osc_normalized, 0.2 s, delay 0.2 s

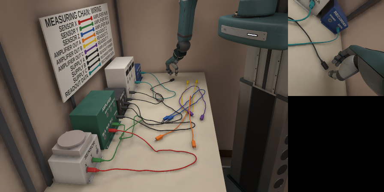R 102 -560 55, -24 -10 -96, 40 -91 -1, 25, tips 15 27 124, 23 67 126, 6 67 126. Base. Camera 711 651 567, -28 -86 -44, -93 35 -9

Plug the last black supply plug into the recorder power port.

[0.000, 0.000, 0.000, 0.000, 0.000, 0.000, 0.49, 0.000, 0.000, 0.000, 0.000, 0.000, 0.000, 0.000, 0.000, 0.000, 0.000, 0.000, 0.000]
